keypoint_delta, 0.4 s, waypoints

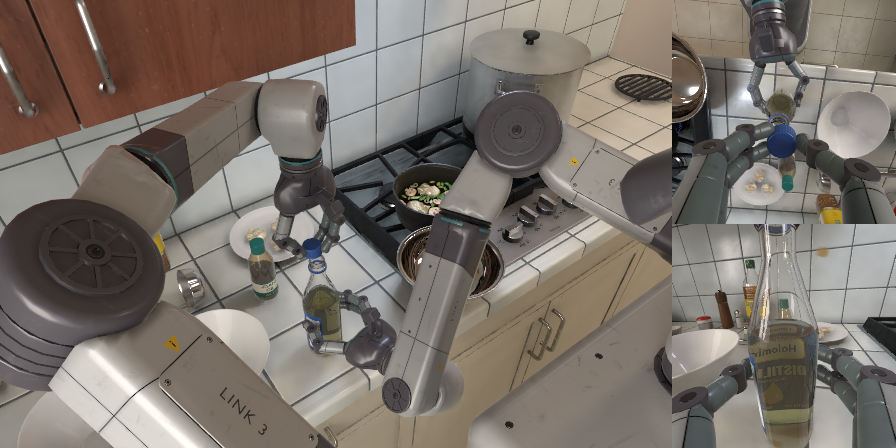R -53 712 575, -70 12 70, 71 0 71, 57, tips 0 -37 145, 12 38 147, -12 38 147. L -65 546 576, 1 100 0, -82 0 -58, 21, tips 0 19 144, 12 -18 146, -12 -20 146. Camera 1724, -3 66 75, 100 5 0

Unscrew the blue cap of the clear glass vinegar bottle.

R500467508510499511490500490t500532490i500472494m500472494 L459486466509500513491500485t500473486i500521491m500525489
